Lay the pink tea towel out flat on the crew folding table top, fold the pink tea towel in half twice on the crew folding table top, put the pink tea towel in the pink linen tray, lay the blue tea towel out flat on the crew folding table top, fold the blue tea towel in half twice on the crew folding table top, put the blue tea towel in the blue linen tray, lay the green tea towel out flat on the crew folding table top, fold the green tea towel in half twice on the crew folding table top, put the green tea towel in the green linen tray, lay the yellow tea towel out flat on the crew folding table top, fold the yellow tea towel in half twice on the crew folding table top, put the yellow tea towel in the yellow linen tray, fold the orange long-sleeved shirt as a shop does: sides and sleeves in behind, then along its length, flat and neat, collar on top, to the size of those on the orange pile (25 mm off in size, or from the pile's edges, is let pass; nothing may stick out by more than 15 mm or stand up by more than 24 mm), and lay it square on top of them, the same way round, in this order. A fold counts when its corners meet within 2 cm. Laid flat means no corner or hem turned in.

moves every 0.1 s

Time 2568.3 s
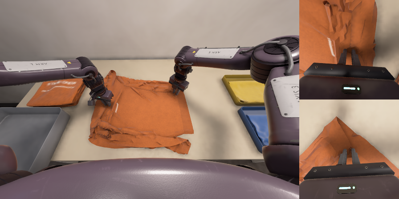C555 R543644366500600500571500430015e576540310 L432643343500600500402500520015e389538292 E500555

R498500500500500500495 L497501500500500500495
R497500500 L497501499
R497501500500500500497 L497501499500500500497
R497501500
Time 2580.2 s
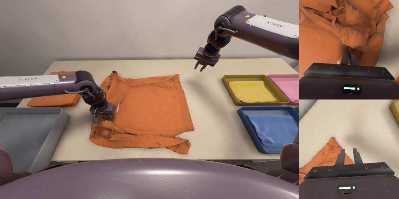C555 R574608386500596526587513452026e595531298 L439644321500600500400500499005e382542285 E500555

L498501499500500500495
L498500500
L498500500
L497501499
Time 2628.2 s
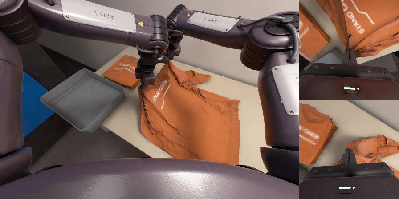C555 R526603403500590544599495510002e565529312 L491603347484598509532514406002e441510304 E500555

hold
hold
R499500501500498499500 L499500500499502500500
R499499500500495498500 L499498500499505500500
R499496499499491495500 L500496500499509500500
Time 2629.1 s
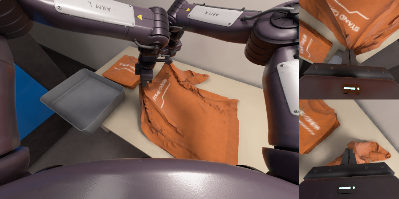C555 R527598401501590543592482536002e565525311 L492598346486599509504510401002e441507302 E500555

R500492498498484492500 L501492498498517501500
R499491499499484492500 L500491498497517501500
R499491499499485492500 L500491499497517501500
R500491499499485491500 L500491499497516501500
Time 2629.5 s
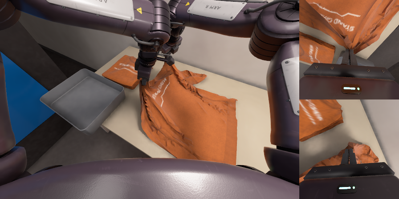C555 R527593400502591541578472557002e563521310 L493593344487599509478506403002e441503299 E500555

R500492498499484491500 L500492499497516501500
R500492498499484492500e500486494 L500492498497517501500
R499492498499485492500 L500491498498517501500
R499491498499486492500 L501492498498516501500
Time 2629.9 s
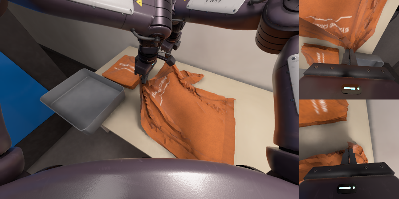C555 R527589399504591541558464573002e561516308 L494589343487599508454502411002e442499297 E500555

R499493498499487493500e504496498 L501493499497514500500
R499496499499490495500 L500496500498511500500
R500499500499494497500 L499498501499507500500
hold
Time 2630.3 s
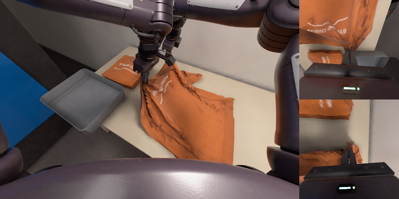C555 R527587398505591541546462580002e561515307 L494587343488599507442499419002e442497295 E500555

L498500501
hold
hold
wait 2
B496493501
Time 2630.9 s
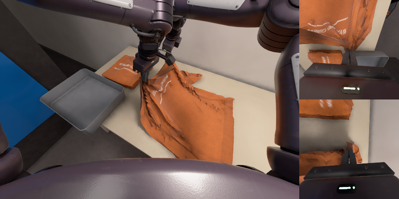C555 R527587398505591541546462580002e561515307 L494586343488599507442499419002e442497295 E500555

B489482501
L502501499 B482470501
B476460501
B472452501
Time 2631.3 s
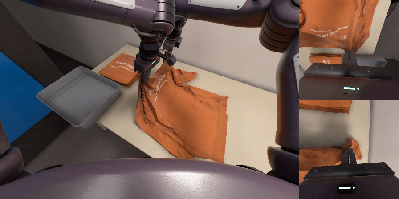C555 R528587397505591540546462580002e563515306 L495587342488599507442499419002e444497294 E500555

B470449501
B470451502
B473456502
B478464501
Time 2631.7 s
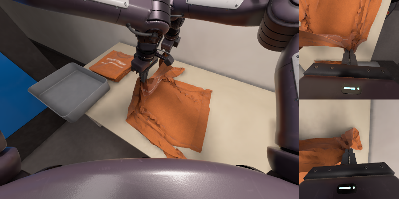C555 R526586397505591541546462580002e559514307 L493586342488599508442499419002e439497294 E500555

B484475500
R505505506499500500500 B492486500
hold
hold
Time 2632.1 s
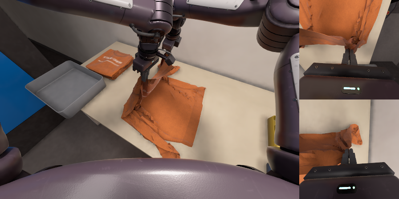C555 R527587398505591540546462580002e559515307 L493586343488599507442499419002e441497295 E500555

hold
hold
hold
R501502502
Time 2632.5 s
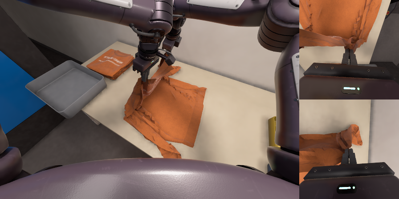C555 R527586397505591541546462580002e561514307 L494586343488599508442499419002e442497295 E500555

hold
hold
hold
hold
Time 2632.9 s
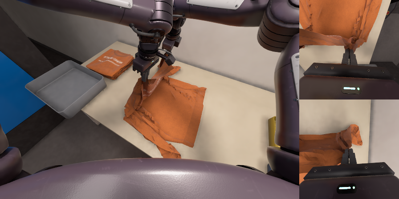C555 R527586397505591540546462580002e561514307 L494586343488599507442499419002e442497295 E500555

hold
R499499501 L499499501
R499493501e505491499 L499493501e506491500
R499486501e505483499 L499486501e506483500
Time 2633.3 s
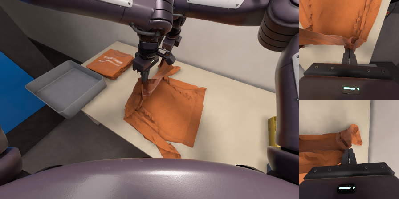C555 R527586397505591540545462580002e561514307 L494586342488599507442499419002e442497294 E500555

R499480501e504478499 L499480500e506479499
R499476501e503477498 L498476500e506478498
R499477502e504478498 L498477501e506478498
R498481501e504479499 L499481501e506480499
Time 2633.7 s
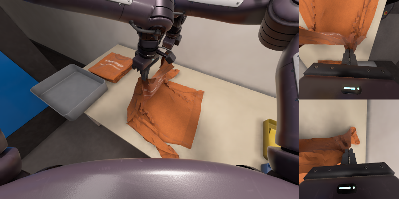C555 R527584398505591540546462580002e560514307 L494584343488599507442499418002e442496294 E500555

R498483501e505480499 L499483501e506480500
R499482502e505479499 L499482501e506480500
R499482502e505480499 L499483501e506480500
R499482501e505480499 L499482501e506480500
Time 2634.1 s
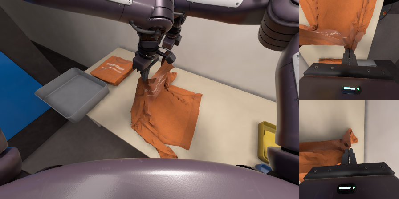C555 R527585398505591540546462580002e560514307 L494585342488599507442499419002e442496294 E500555

R499482501e505479499 L498482501e506480500
R499481501e505479499 L498481501e506479500
R498484501e506480500 L499484501e506480501
R499490501e506484500 L499490501e506484502
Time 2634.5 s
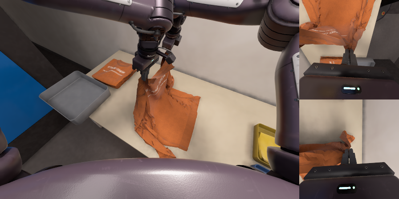C555 R527585397505591540546462580002e560513307 L494585343488599507442499419002e442495294 E500555

hold
hold
hold
hold
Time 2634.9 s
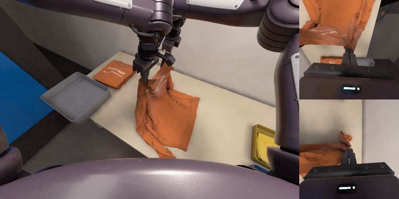C555 R527587397505591540546462580002e560514307 L494586343488599507442499419002e442497295 E500555

hold
hold
B499498500
B493490499
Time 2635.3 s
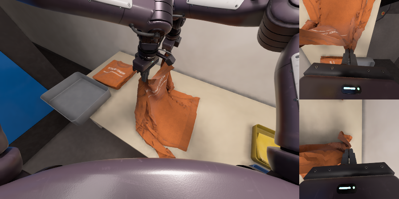C555 R527586397505591540546462580002e561514307 L494586343488599507442499419002e442497295 E500555

B483478499
R502500499 B474467499
B469460498
B466456497
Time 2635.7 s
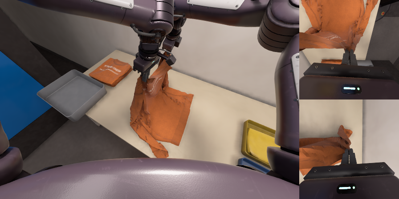C555 R527586398505591540546462580002e560514308 L494586343488599507442499419002e442497295 E500555

B467458498
B473465499
B481475499
B491487499
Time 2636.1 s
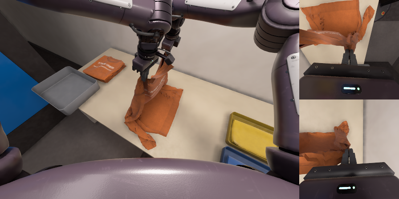C555 R526586398505591540545462581002e560515308 L493586344488599507442499418002e443497295 E500555

hold
hold
hold
hold
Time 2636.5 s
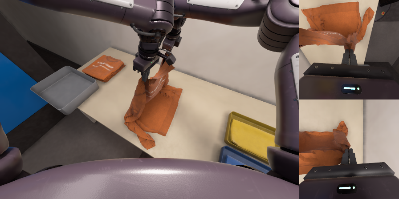C555 R527586398505591540545462581002e561514307 L495586343488599507442499418002e443497294 E500555

hold
hold
hold
hold
